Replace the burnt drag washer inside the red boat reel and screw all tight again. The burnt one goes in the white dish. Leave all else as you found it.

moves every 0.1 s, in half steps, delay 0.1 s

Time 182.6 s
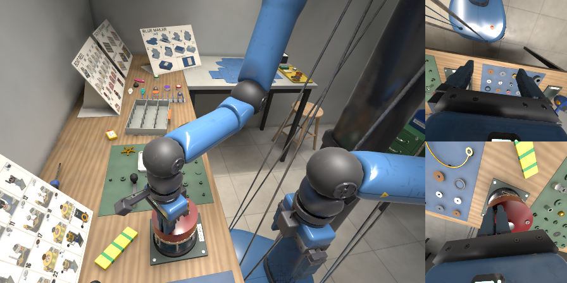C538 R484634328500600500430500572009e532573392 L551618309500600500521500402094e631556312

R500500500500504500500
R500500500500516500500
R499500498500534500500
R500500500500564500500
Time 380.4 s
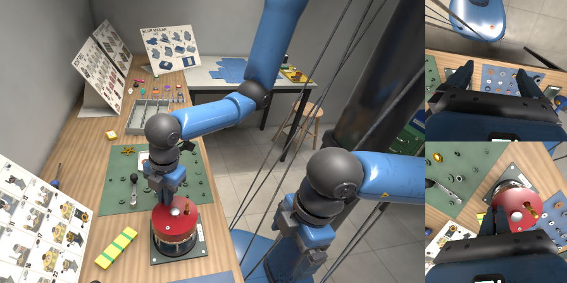C538 R480633348500600500590500456009e537577404 L551618309500600500521500402094e631556312

R500502500500516500500
R500502500500534500500
R500502500500562500500
R500502500500588500500
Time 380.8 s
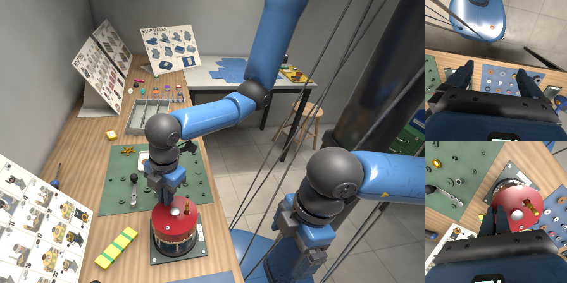C538 R481633348500600500580500440009e537577404 L551618309500600500521500402094e631556312

R500502500498598501500
R498502501498598501500
R498502501500600500500
R498502501500602500500
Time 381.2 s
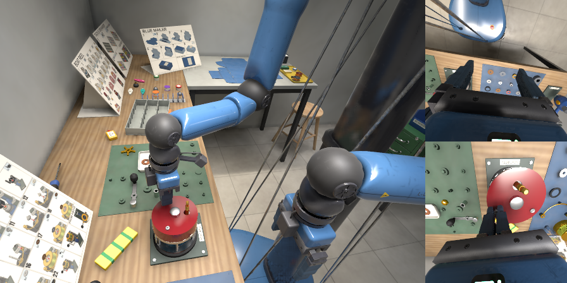C538 R481633348499600500529500404009e537577404 L551618309500600500521500402094e631556312

R498502501500600500500
R498502501500600500500
R498502501498600501500
R500502503498600501500
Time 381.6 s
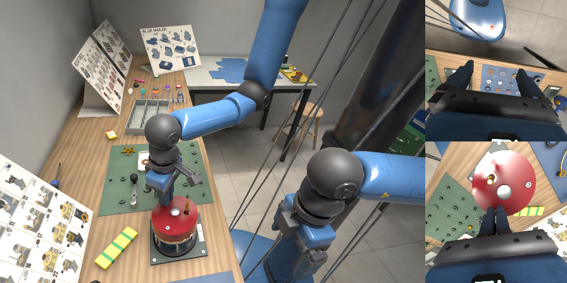C538 R481633347500600500455500411009e537577404 L551618309500600500521500402094e631556312

R500502503500600500500
R500502503500600500500
R500502503500600500500
R500502503500602500500
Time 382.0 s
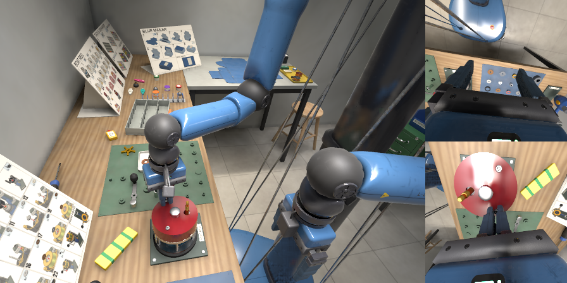C538 R480633347500600500406500465009e537577404 L551618309500600500521500402094e631556312

R500502503500600500500
R501502504500596500500
R501502504500574500500
R501502504500548500500
